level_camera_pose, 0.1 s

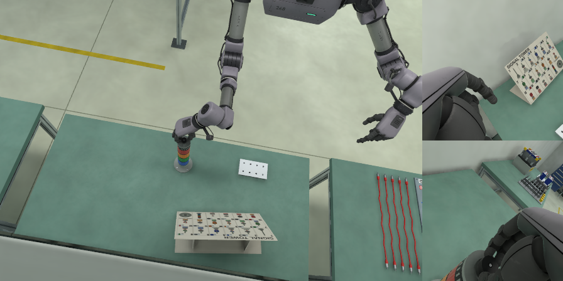R -4 1131 505, 1 100 -1, -99 1 -10, 17, tips 15 31 124, 22 65 125, 5 61 124, -12 43 56, -28 40 51. L 671 898 463, -22 97 12, 38 -3 93, 48, tips 15 -3 124, 24 -90 126, 5 -43 74, -11 -40 66, -27 -38 59. Base. Camera 1452, 9 91 41, 99 -10 0
R499783376501600499401501490017t500500500i500500500m500500500r500500500l500500500 L668725366478597512538497593048t500500500i500500500m500500500r500500500l500500500 B500500500

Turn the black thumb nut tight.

R499783376501600500406501535002t504522492i499488497m500492497r500499500 Lr500500499
